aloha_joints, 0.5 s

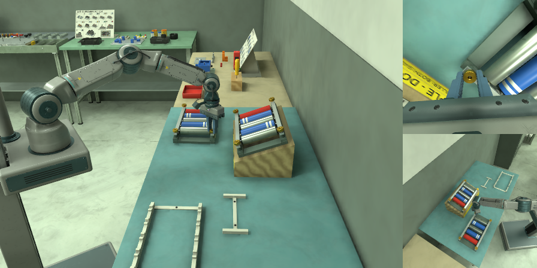R joints -14 72 -47 60 50 66 137, 725 -86 915, 0 -1 -100, -22 98 -1, 24. Torso joints 613. Base. Camera -36 -1312 1637, 44 77 -46, 86 -51 -3
[-0.237, 1.255, -0.829, 1.050, 0.868, 1.149, 2.384, 0.22, 0.613, 0.000, 0.000, 0.000]

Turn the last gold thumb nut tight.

[-0.252, 1.261, -0.853, 1.058, 0.896, 1.158, 2.589, 0.00, 0.613, 0.000, 0.000, 0.000]
